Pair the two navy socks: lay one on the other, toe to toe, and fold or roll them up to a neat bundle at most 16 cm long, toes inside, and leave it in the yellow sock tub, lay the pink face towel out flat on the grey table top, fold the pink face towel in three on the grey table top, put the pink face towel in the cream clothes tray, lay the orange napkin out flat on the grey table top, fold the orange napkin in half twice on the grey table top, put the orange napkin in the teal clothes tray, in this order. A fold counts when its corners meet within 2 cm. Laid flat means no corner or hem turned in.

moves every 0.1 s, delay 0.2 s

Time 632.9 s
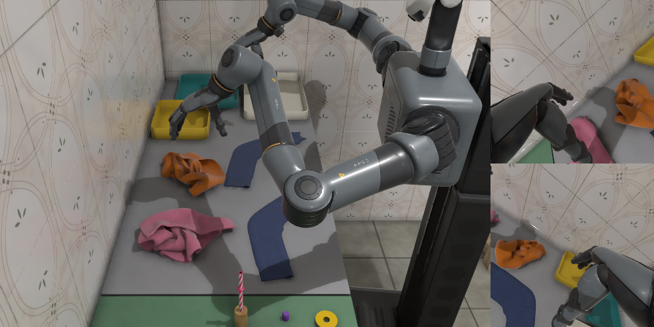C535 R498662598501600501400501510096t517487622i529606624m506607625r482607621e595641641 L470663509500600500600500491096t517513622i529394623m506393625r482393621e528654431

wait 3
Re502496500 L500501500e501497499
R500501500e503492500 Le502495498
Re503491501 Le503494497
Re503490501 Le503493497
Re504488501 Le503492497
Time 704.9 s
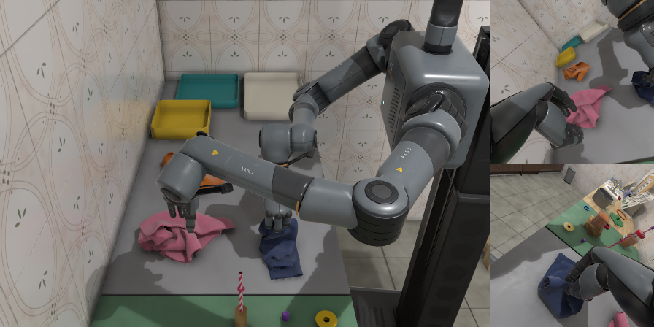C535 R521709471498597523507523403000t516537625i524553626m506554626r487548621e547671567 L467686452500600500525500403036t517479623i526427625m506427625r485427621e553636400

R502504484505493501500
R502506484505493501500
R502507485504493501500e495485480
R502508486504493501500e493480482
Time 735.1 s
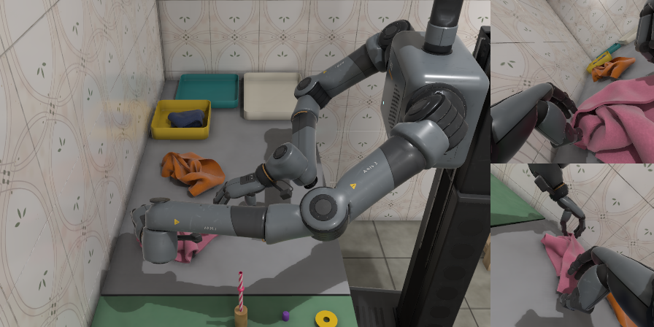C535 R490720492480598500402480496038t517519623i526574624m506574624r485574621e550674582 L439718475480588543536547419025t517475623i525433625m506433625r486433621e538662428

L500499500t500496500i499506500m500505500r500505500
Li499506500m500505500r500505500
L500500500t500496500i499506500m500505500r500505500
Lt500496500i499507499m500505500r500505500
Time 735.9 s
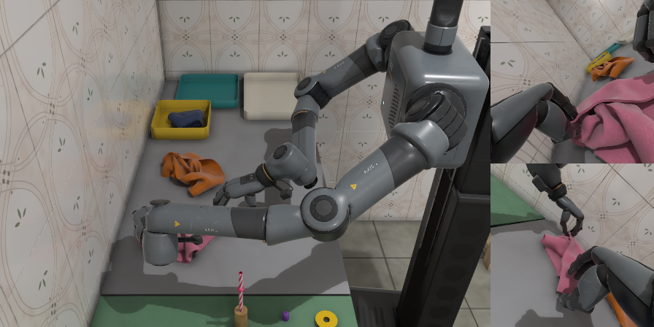C535 R490720492480598500402480496038t517519623i526574624m506574624r485574621e550674582 L439718475480588543536547419004t517467623i524448625m506445625r487445621e538662428

Lt500494500m500506500r500505500
Lt500493500r500504500
Lt501486496i499508497m500505497
Lt503474490i499515494m500509495
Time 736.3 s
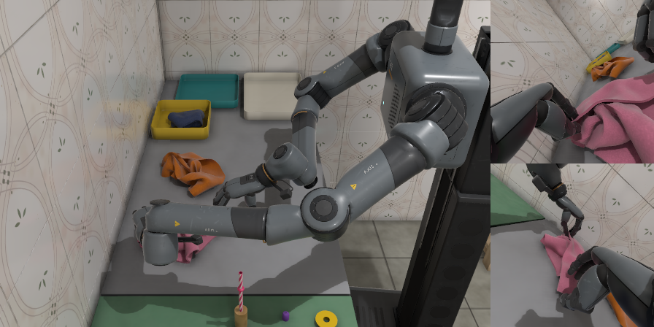C535 R490720492480598500402480496038t517519623i526574624m506574624r485574621e550674582 L439718475480588543536547419001t517466625i524449625m506449626r487451621e538662428

Lt504466484i498521490m500512493
hold
hold
R500502500
R499506499
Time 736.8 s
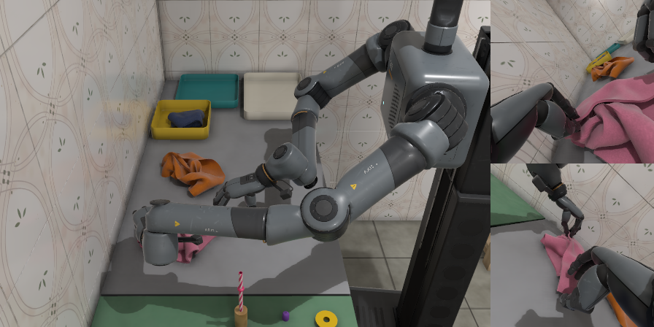C535 R490720492480598500402480496038t517519623i526574624m506574624r485574621e550674582 L439718475480588543536547419000t516464624i524450625m506450625r487452621e538662428

R499508498
R499508498
R499508499
R500509499
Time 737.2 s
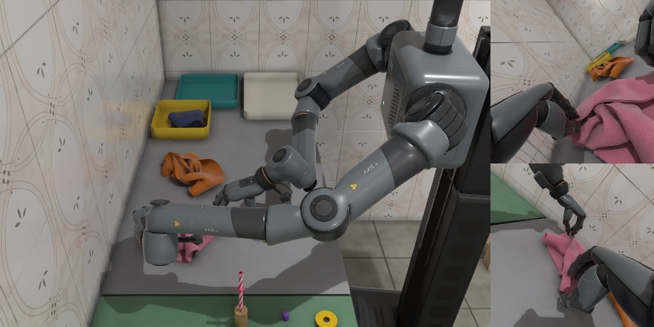C535 R489723492480598500402480496038t517519623i526574624m506574624r485574621e550675581 L439718475480588543536547419000t516464624i524450625m506450625r487452621e538662428

R500508499
R500507499
R500504499
hold
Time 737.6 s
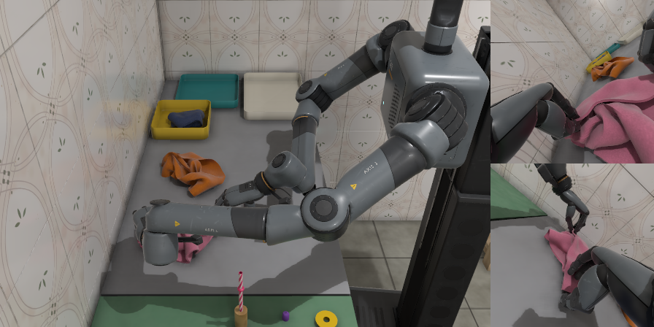C535 R489726491480598500402480496038t517519623i526574624m506574624r485574621e551676580 L439718475480588543536547419000t516464624i524450625m506450625r487452621e538662428

hold
R499500500501500503500e499497500
R500499500501500507500
R500499499500500509500
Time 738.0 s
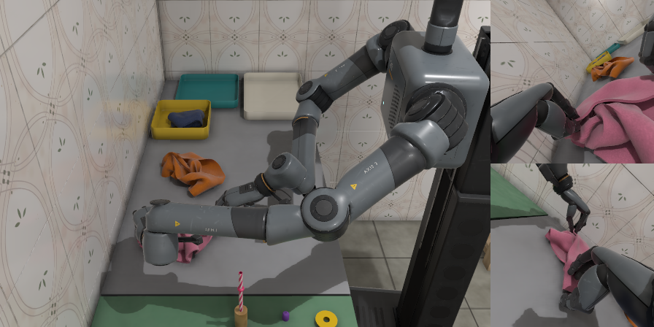C535 R489726491477597500403477496038t517519623i526574624m506574624r485574621e551676579 L439718475480588543536547419000t516464624i524450625m506450625r487452621e538662428

R500499499500500509500
R500499500500500506500
R500500500
hold
